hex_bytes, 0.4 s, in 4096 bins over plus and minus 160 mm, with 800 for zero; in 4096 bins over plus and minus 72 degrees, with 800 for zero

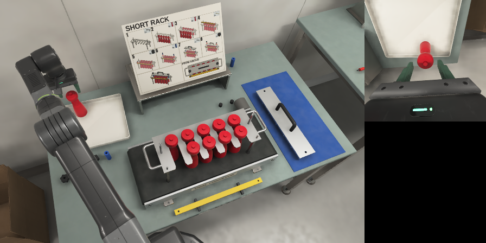R -464 912 666, -3 100 9, -94 1 -35, 64. Base. Camera 1082, 1 87 50, 100 -1 0

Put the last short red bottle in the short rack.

80A7FA9218008008006BD800800800
